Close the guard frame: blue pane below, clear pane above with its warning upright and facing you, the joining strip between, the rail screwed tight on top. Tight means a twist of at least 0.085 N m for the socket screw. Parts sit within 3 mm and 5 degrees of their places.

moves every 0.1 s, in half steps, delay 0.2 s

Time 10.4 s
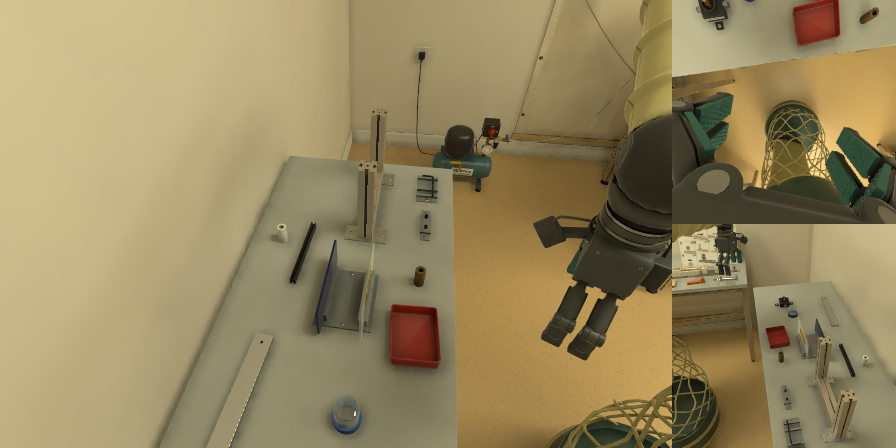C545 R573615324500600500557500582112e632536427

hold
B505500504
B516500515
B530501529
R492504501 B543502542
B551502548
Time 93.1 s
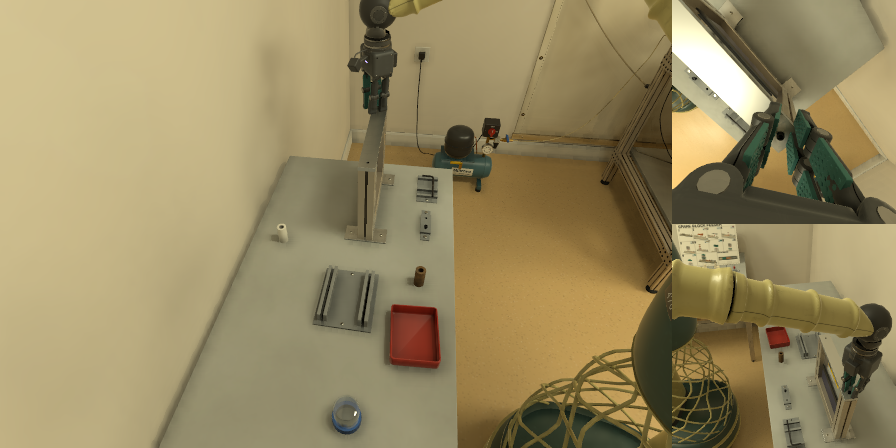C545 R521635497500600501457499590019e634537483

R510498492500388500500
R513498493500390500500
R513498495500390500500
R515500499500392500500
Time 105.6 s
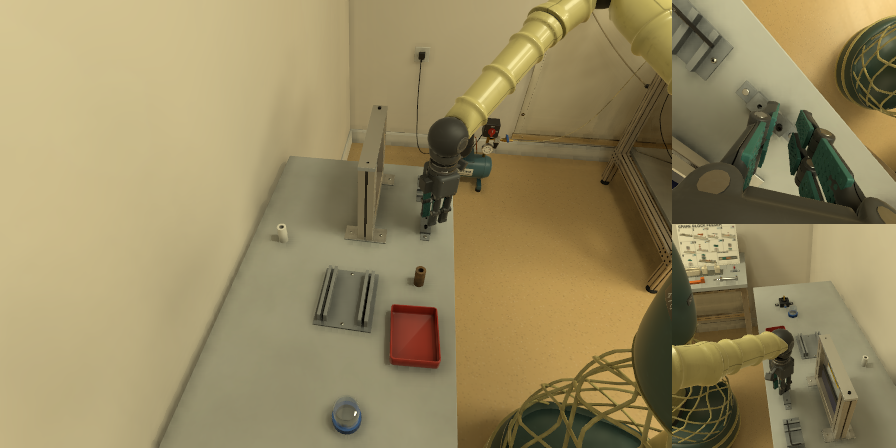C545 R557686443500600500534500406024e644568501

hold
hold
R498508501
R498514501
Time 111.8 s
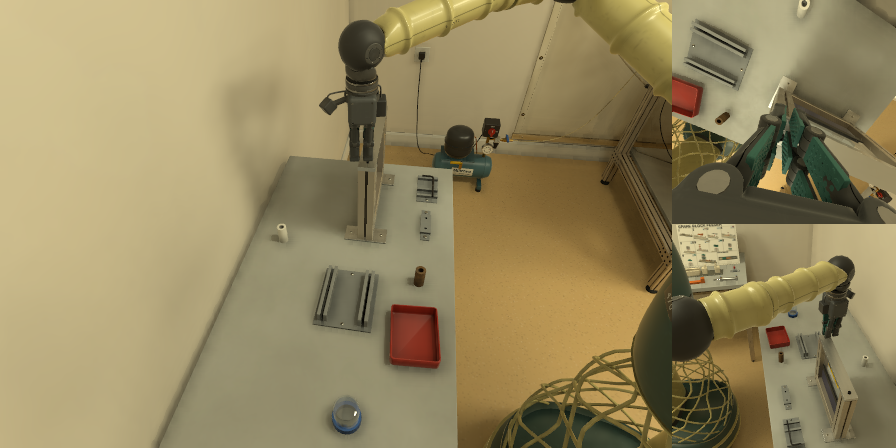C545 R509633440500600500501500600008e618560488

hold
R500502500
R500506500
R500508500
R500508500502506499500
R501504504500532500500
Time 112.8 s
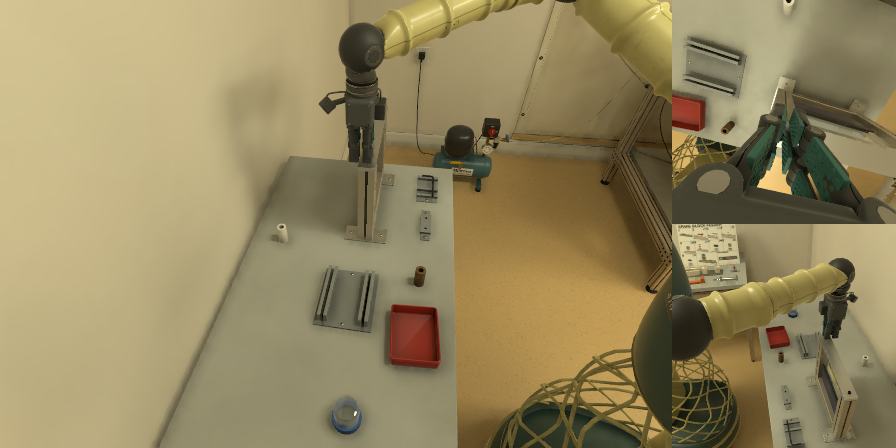C545 R509634440500600500524500597008e618559488

R509502507502608499500
R510502505502606499500
R511500502502604499500
R513500502500604500500
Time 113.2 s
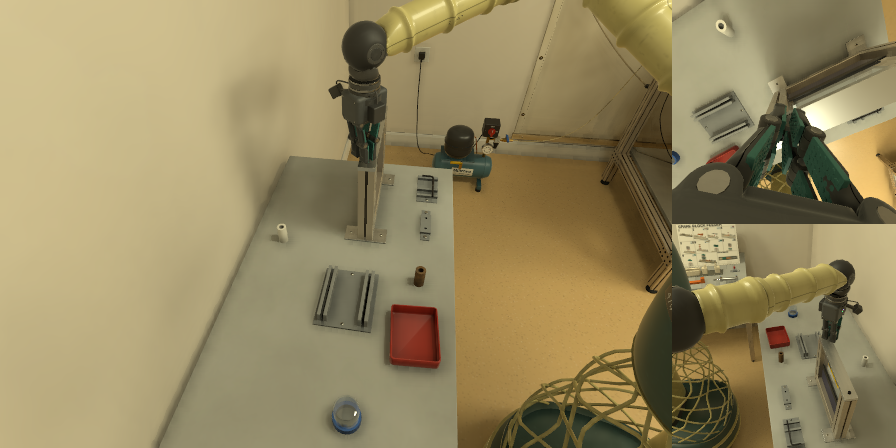C545 R511634443500600500585500552008e621554487

R515500499500604500500
R514498497502604499500
R511498494502604499500
R510498492500602500500
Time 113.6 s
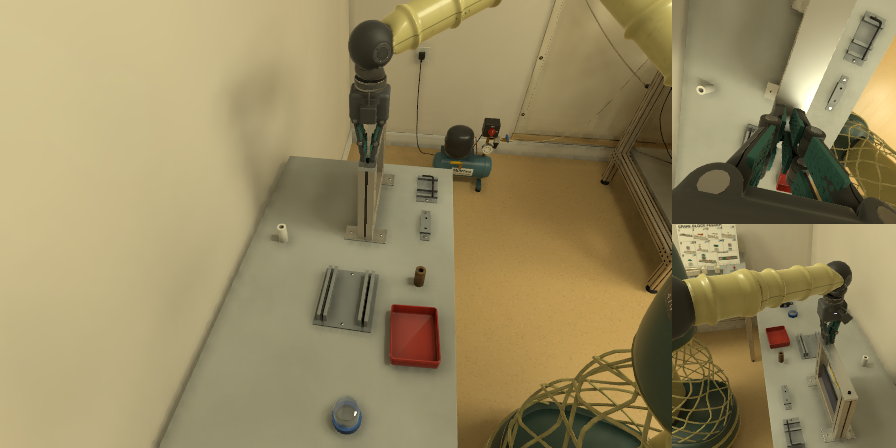C545 R514634443500600500597500477008e623549485

R507498491500602500500
R507498489500604500500
R504498488500604500500
R502498487500606500500
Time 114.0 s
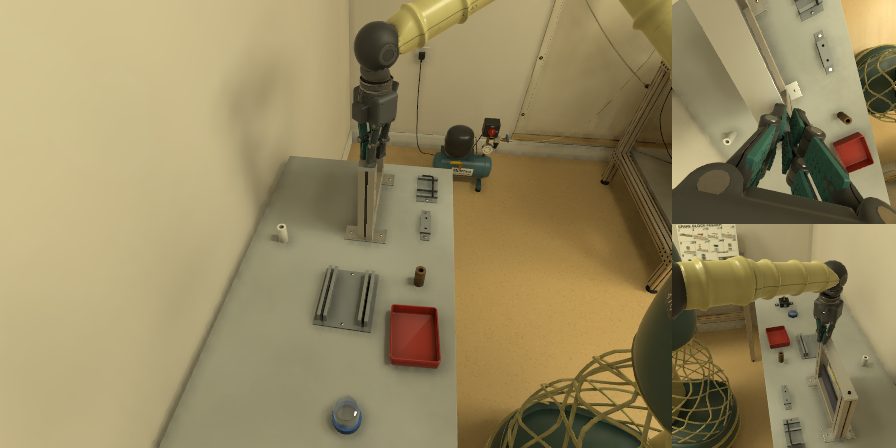C545 R516634441500600500554500416008e624541481

R499498485500608500500
R497498486500610500500
R493498487500608500500
R490498489500610500500e481448445
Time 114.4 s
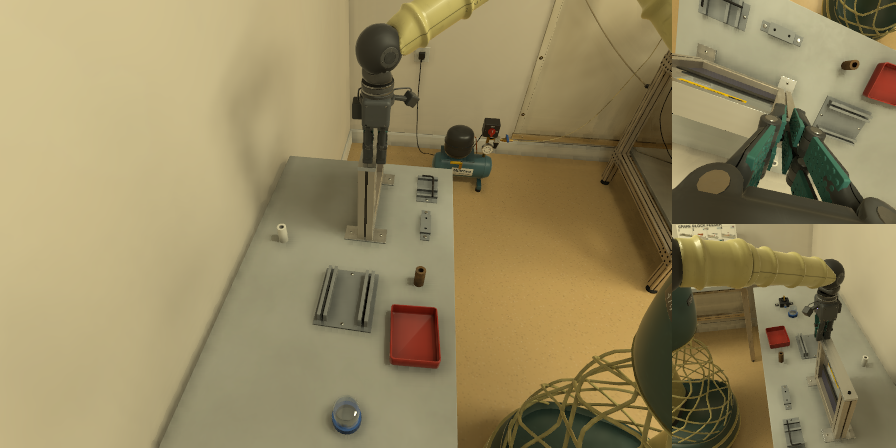C545 R517634439500600500478500402008e623532474

R486500490500614500500e477446436
R487498492501616502500e476448432
R485498495503616501500e476450428
R484498497502618499500e473452423
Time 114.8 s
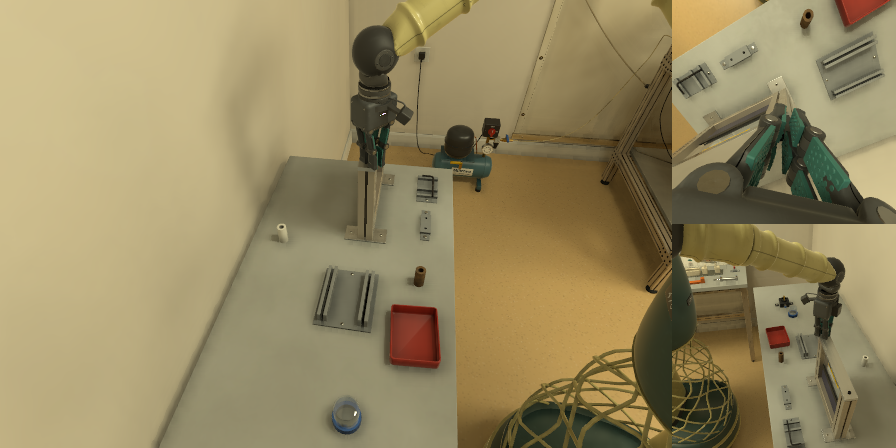C545 R515634436500600500414500449008e619522463

R484498502502616499500e473460425
R487498505503604501500e482478455
R489498506503584501514e487488471
R493498505501550502511
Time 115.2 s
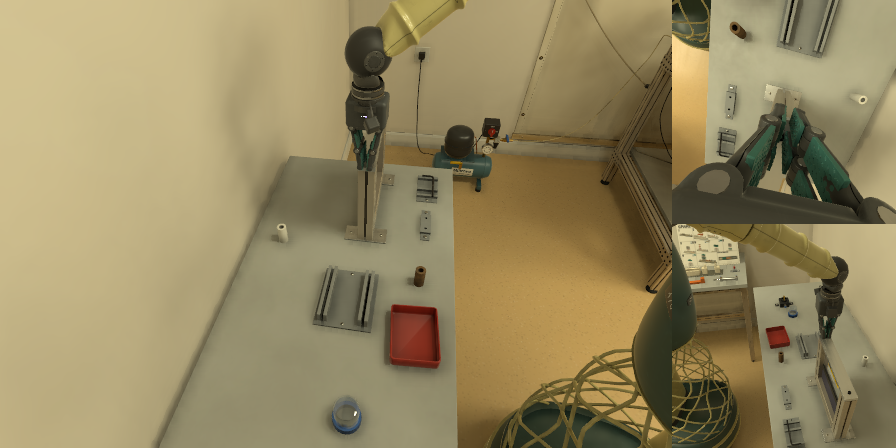C545 R512634436500600500406500533008e613513448

hold
R499498498500502500500
R501500497500496500500
R503500497500472500500
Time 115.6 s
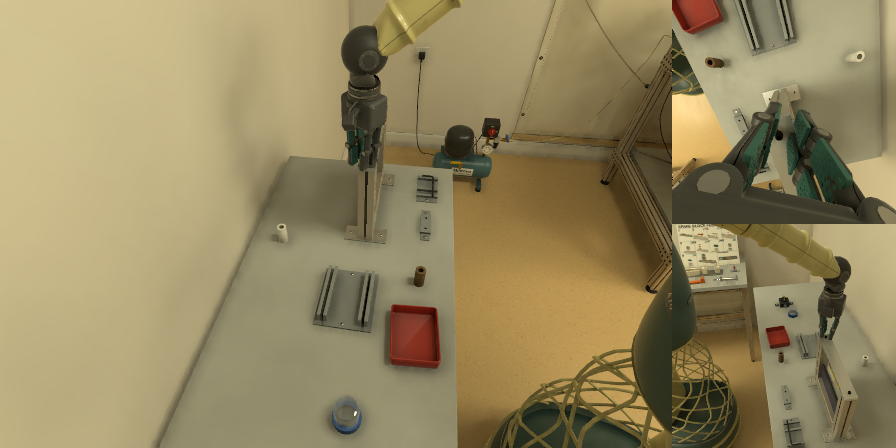C545 R510634437500600500427500568019e611511444

R507500495502442499500
R511500496500414500500
R514502497500396500500
R516502498500388500500
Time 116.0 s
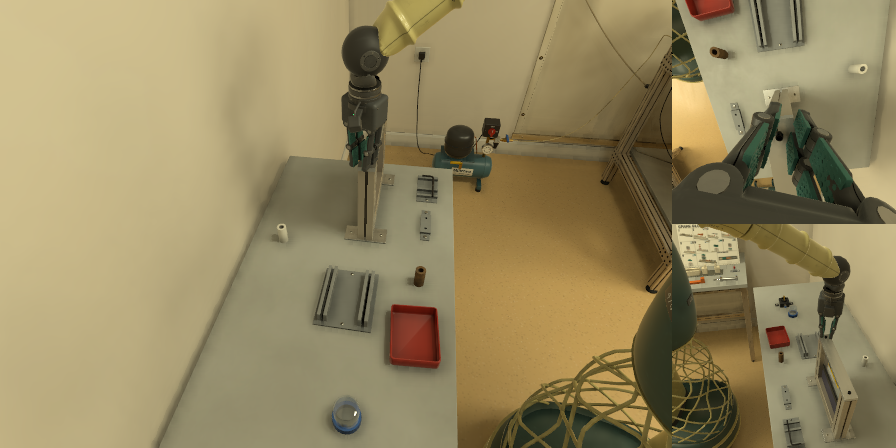C545 R511634436500600501414500551019e613513448

R515502501500386500500
R513502502500386500500
R513500506500386500500e520546557
R512500509499388498500e518544551
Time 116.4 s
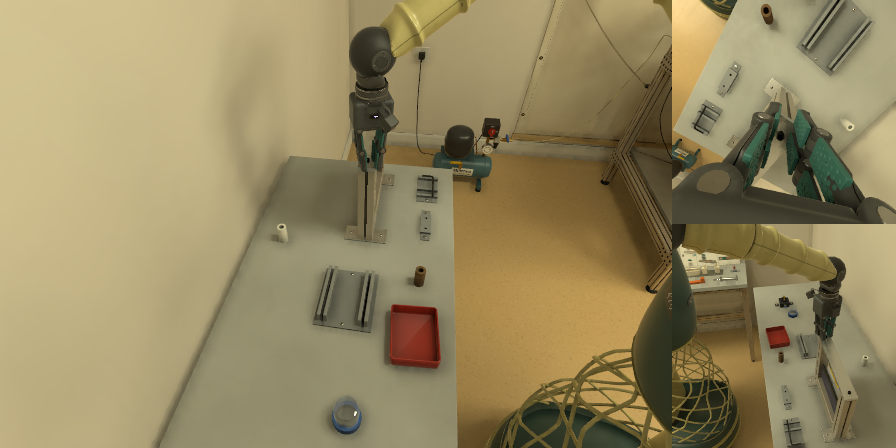C545 R514634436500600501404500473019e618522463

R508500512499390498500e517546547
R507502513500390500500
R503500514500392500500
R502500512500394500500
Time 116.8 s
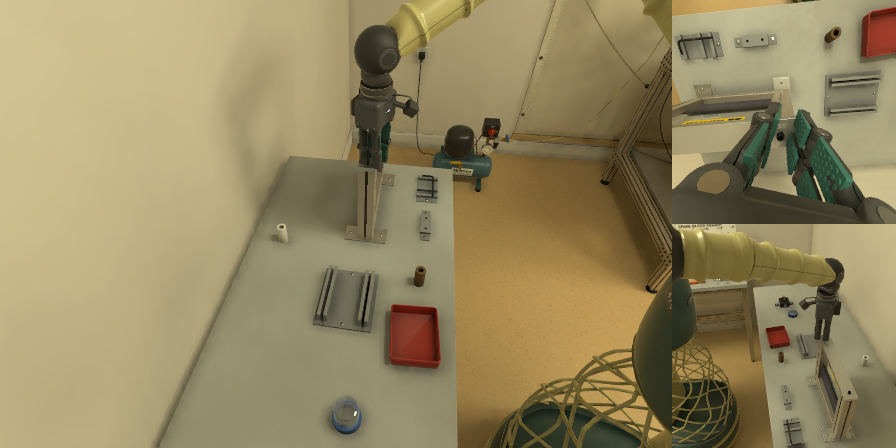C545 R516634438500600500456500410019e622532474

R497500510500394500500
R493500509500394500500
R491500510499396498500
R490500508499396498500
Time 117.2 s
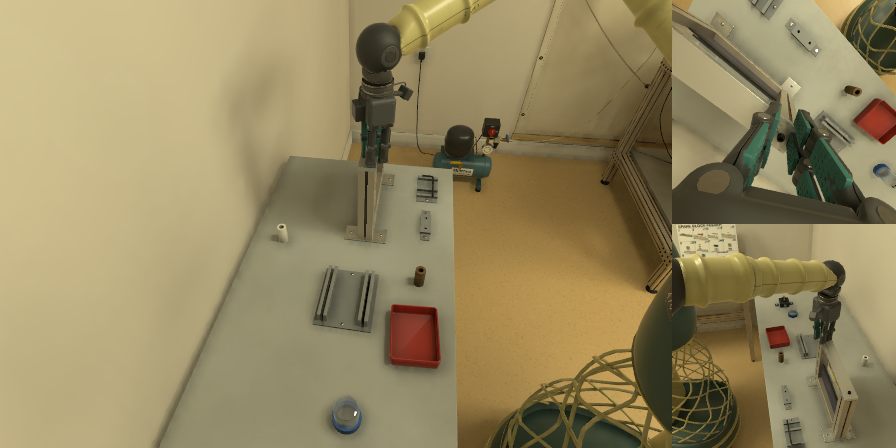C545 R517634441499600500533500406019e624542482

R489500506500398500500
R489502504500398500500
R487500500500396500500
R487502498500394500500
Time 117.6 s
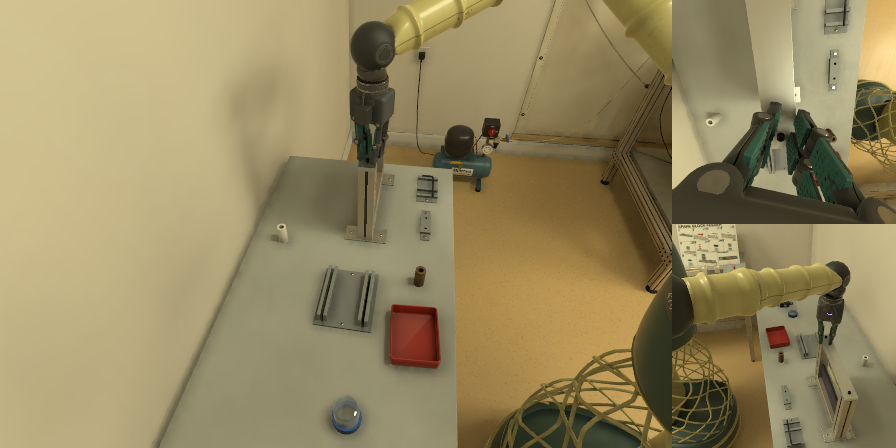C545 R515634443500600500590500456019e623549486

R488500496500396500500
R487502494500396500500
R488502491500396500500
R490500489500394500500
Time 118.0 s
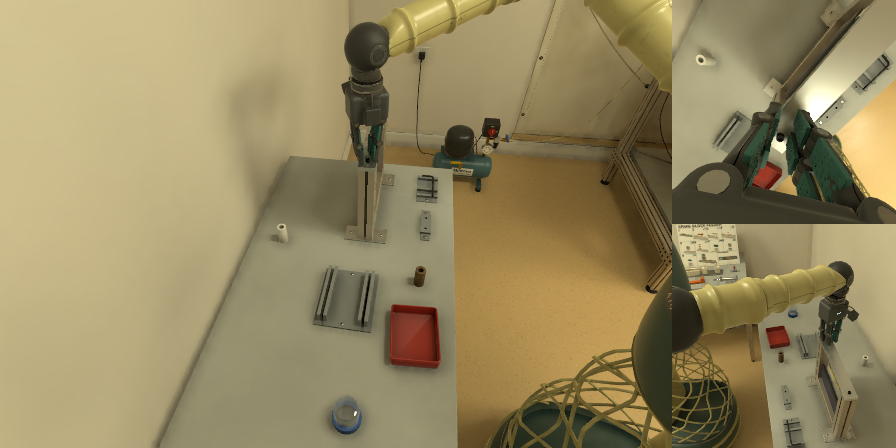C545 R512635443501600500595499531019e621555488

R492500488500400500500
R495500491500414500500
R498500494500442500500
R501500496500474500500
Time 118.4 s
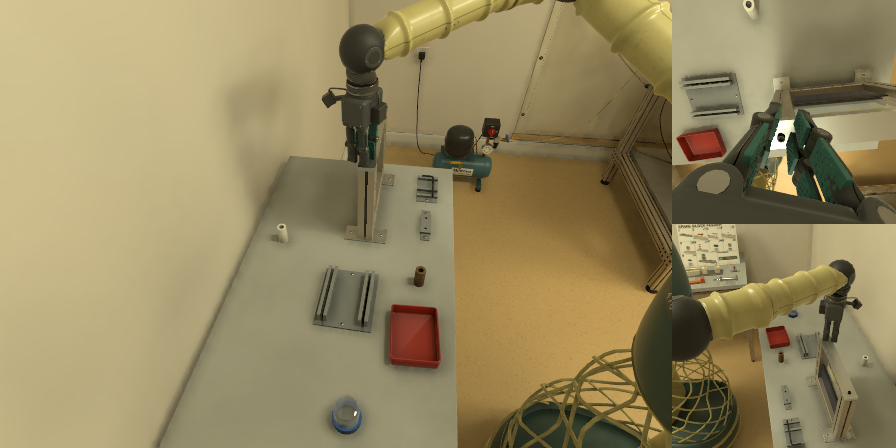C545 R510635441501600500547499588019e618560489

hold
R499498498
R500498500501500502481
hold
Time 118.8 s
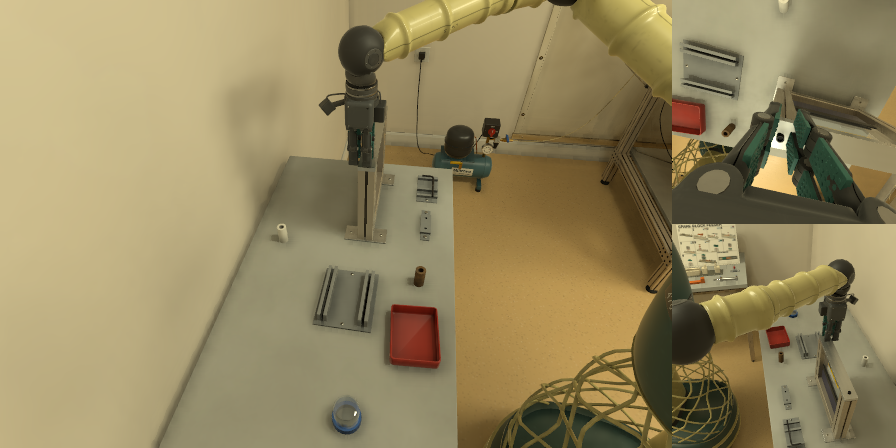C545 R510635440501600500522499598019e618562489

hold
hold
hold
R501498502500520500500
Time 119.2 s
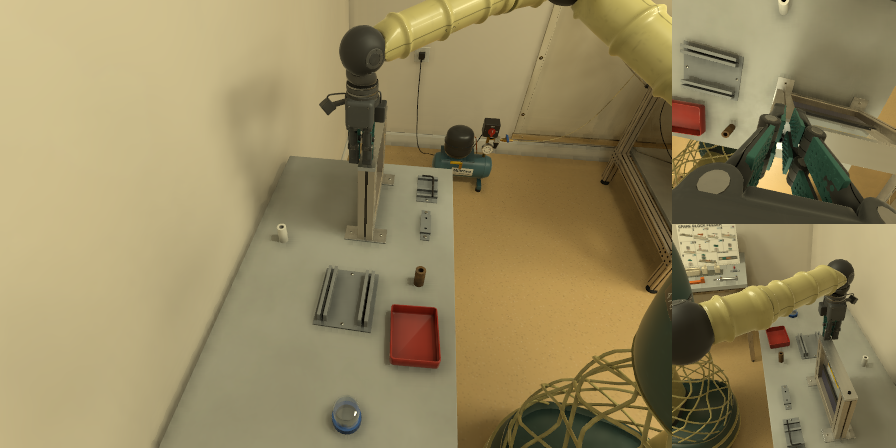C545 R509635440500600500522500598008e618562489

R501498504500550500500
R503498508500576500500
R505498509500594500500
R509498507500602500500
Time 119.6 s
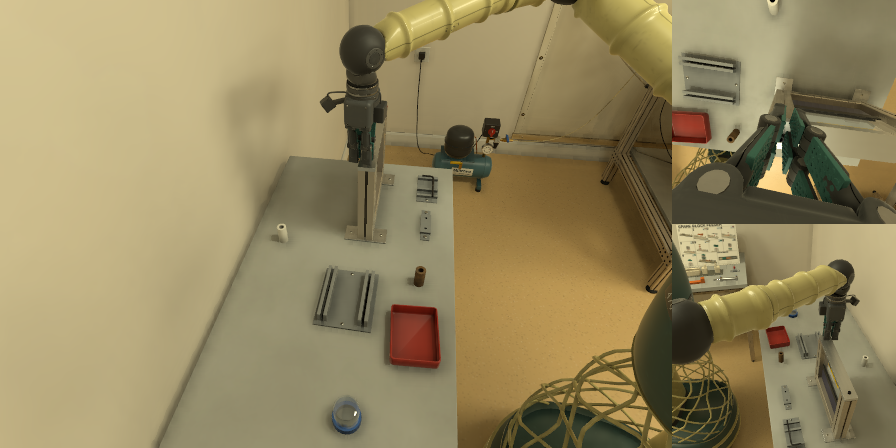C545 R510635441500600500538500592008e619561489

R511498507500604500500
R512496504500604500500
R513496502500606500500
R513494500500604500500
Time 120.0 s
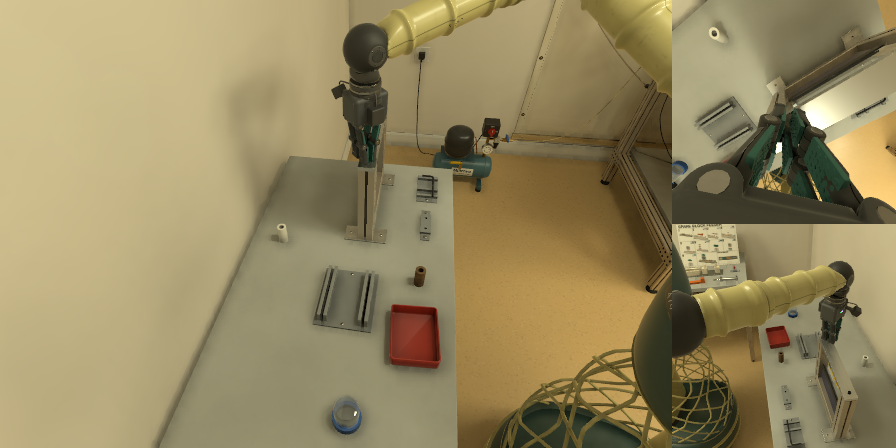C545 R512635443500600500590500543008e621556488

R512496498500604500500
R511496494500606500500
R510496492500604500500
R507496491500604500500
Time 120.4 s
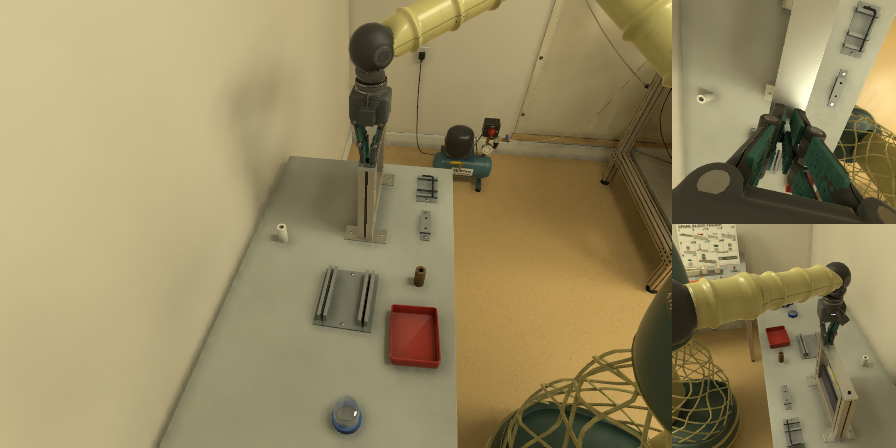C545 R514635443500600500595500467008e623550486

R505496490500606500500
R504496488500606500500
R500498487500606500500
R497498486500606500500
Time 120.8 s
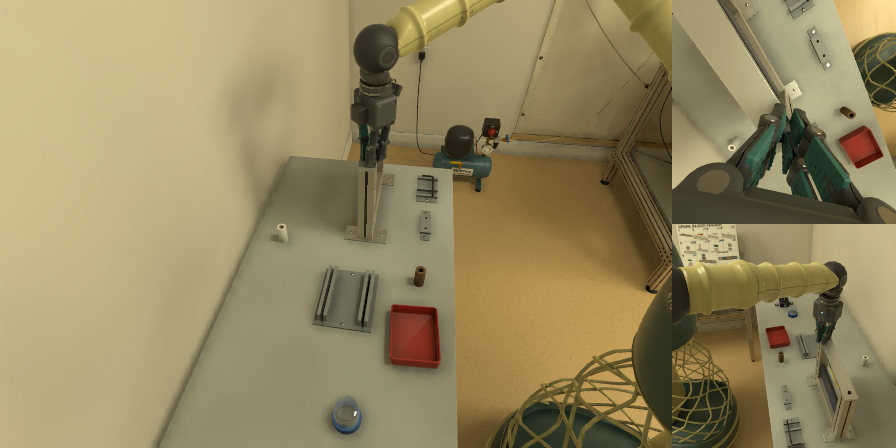C545 R516635441500600500545500411008e624543483

R495498487501606502500
R493498487501606502500
R490496489501608502500
R488496489501614502500
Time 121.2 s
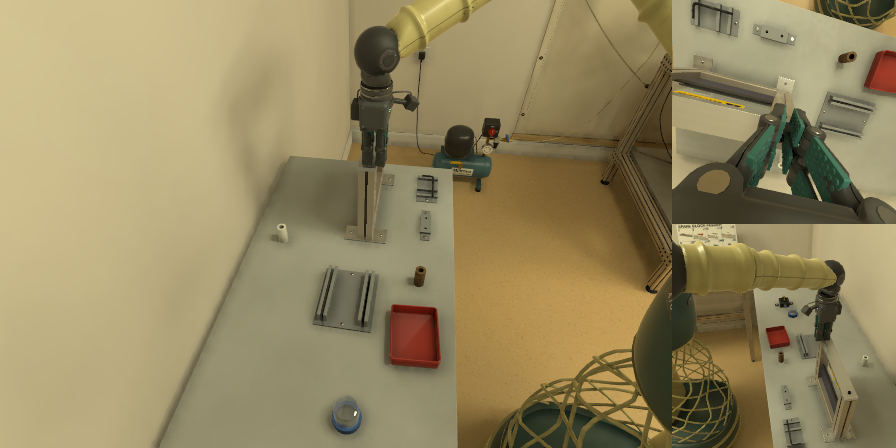C545 R517635438500600500468500405008e622535476

R486496490501614502500e480444439
R485496493503614501500e478444433
R484496497503616501500e476450432
R485496499503614501500e478452431
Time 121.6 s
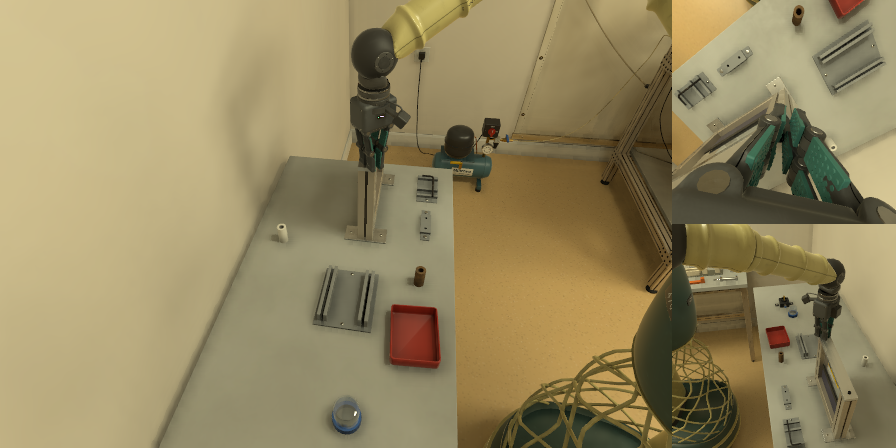C545 R515635436500600500409500459008e619525466

R486496503503610501500e477456430
R489496504502596499500e478462433
R491496505502576499514
R494496502503542501511
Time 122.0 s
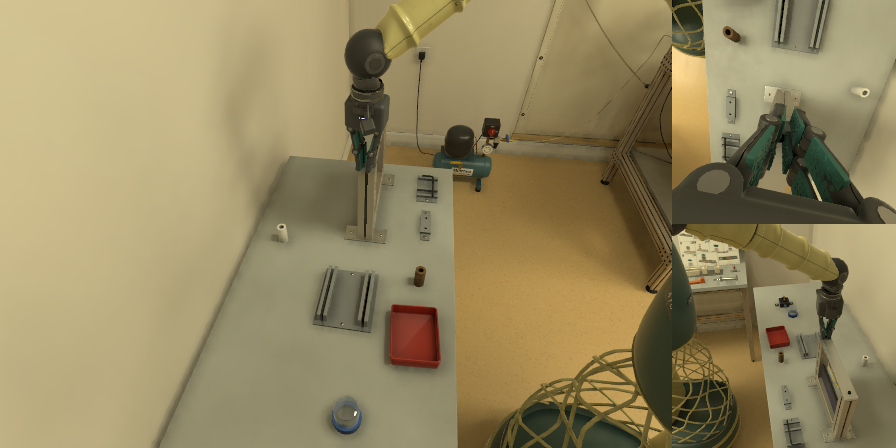C545 R512635436500600500409500541008e614516452

hold
hold
R502500499500492500500
R506500498500466500500
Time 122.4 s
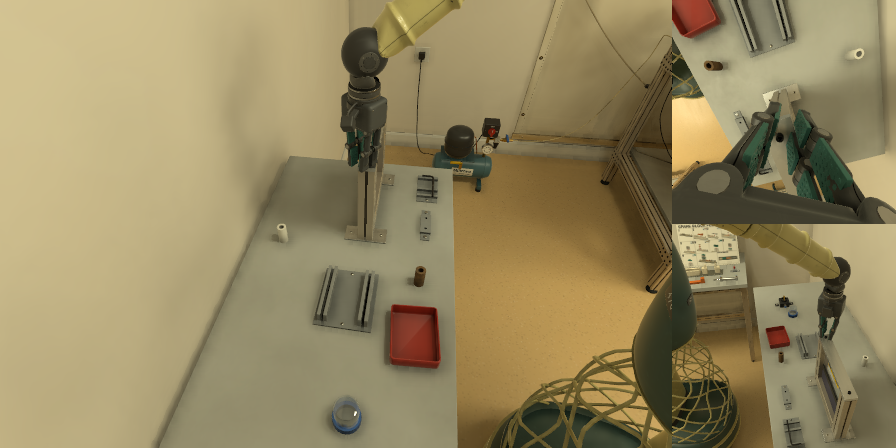C545 R510635437500600501429499571020e611512445

R509498497500436500500
R512500498499410498500
R514502497499394498500
R514502497500386500500
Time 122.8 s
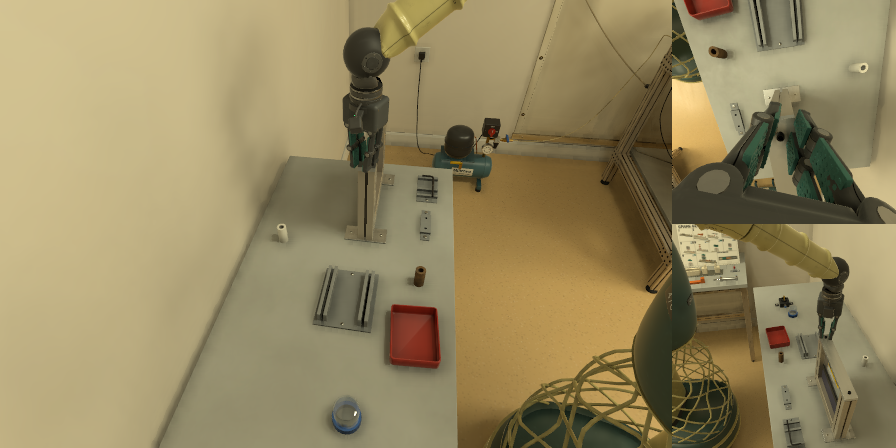C545 R511634436500600501414499551020e613514450

R516500498500384500500
R516498503500386500500
R511500507500386500500
R508502510500388500500
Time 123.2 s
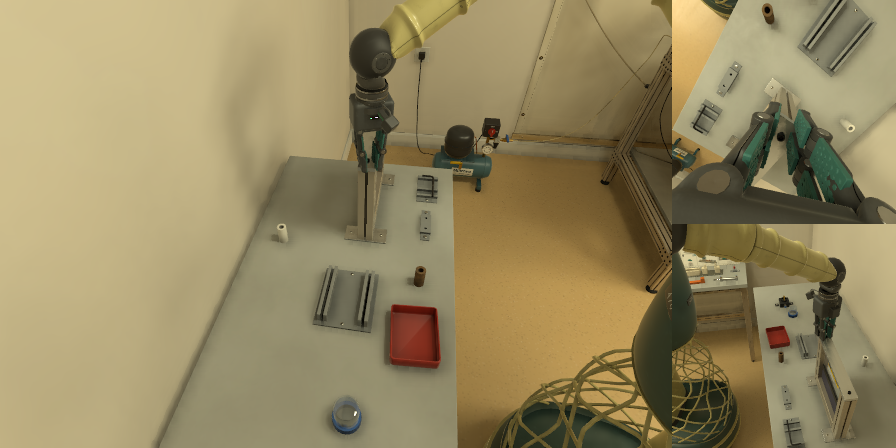C545 R514635436500600501404500472020e618523464

R506500511499392498500
R504498511499394498500e511540536
R502500512500396500500e509538533
R500500513500396500500e509540531
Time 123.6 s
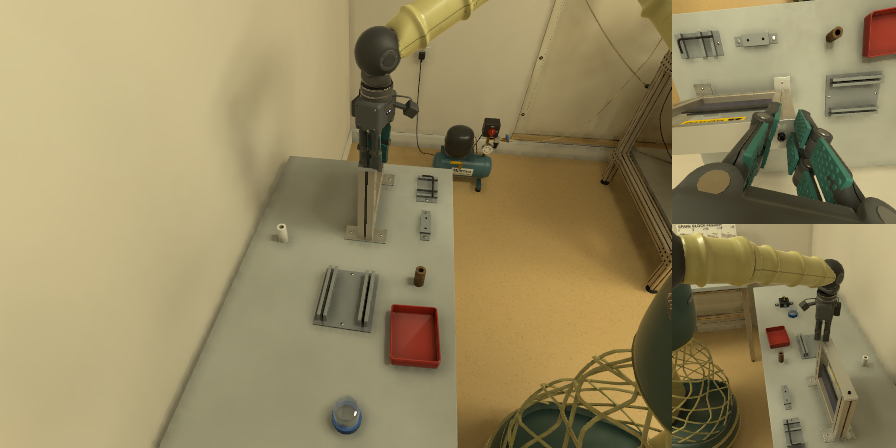C545 R516635438500600500456500410020e622534476

R498500513500396500500e506540528
R494500513500396500500
R491500510500396500500
R490500508500396500500
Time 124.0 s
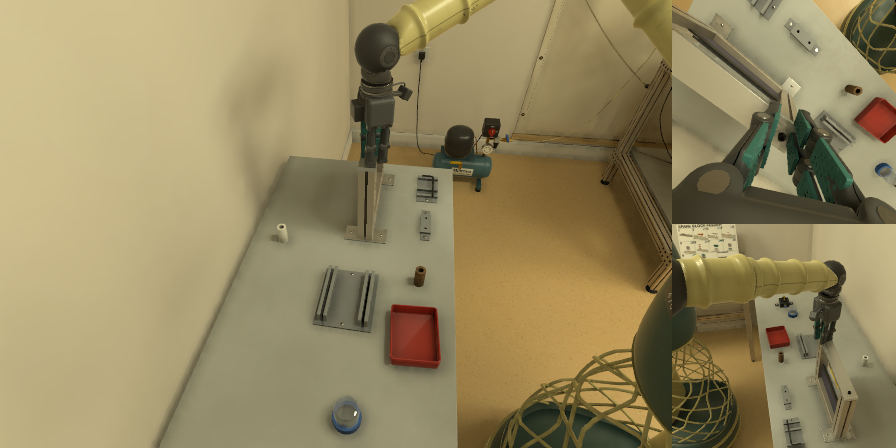C545 R516634441500600500532500405020e624542482

R490498508500396500500
R489500504500396500500
R487500500500396500500
R486500496502396499500
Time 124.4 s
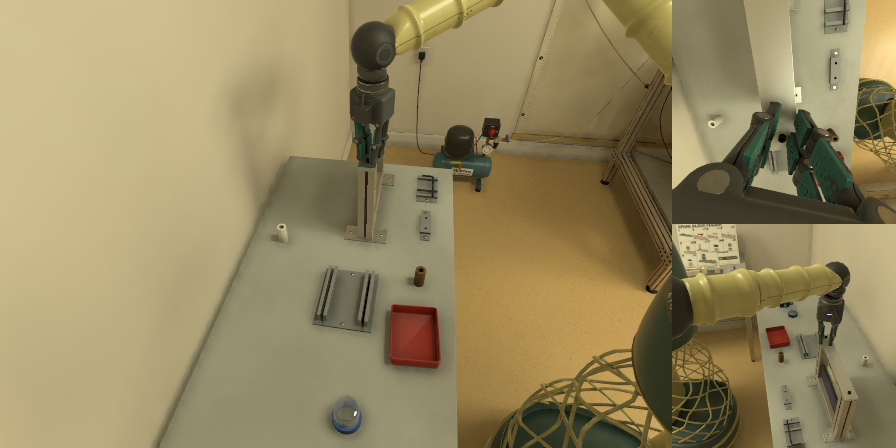C545 R515634443500600500589500454020e624550486

R486500496500396500500
R487500494500396500500
R491500493500396500500
R492498488500392500500
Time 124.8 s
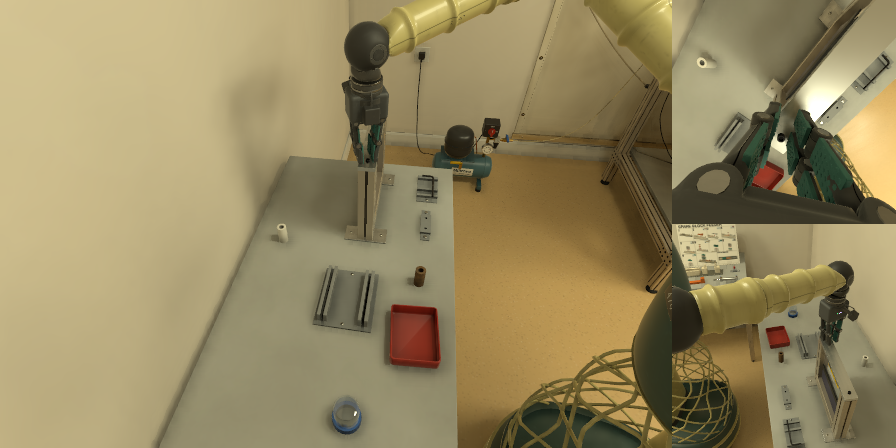C545 R512634443500600500595500530020e621555488

R492500488500402500500
R494502489500416500500
R497500492500446500500
R501500496500478500500
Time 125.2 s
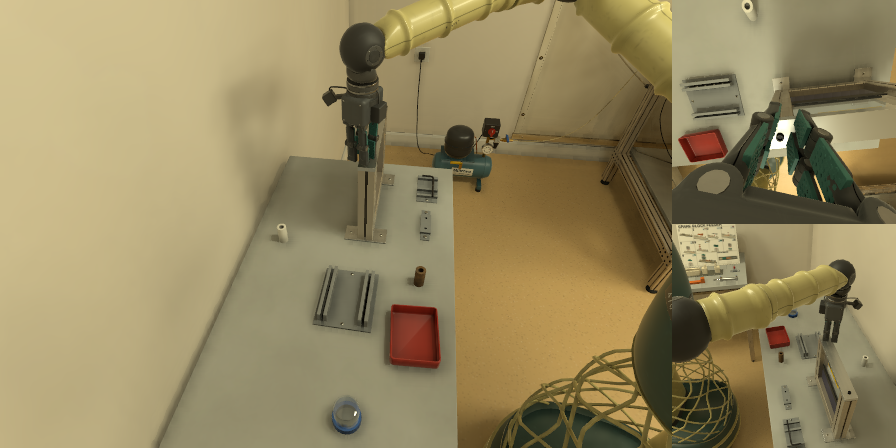C545 R510634442500600500548500587020e619560489

hold
hold
R499500498500500500480
hold
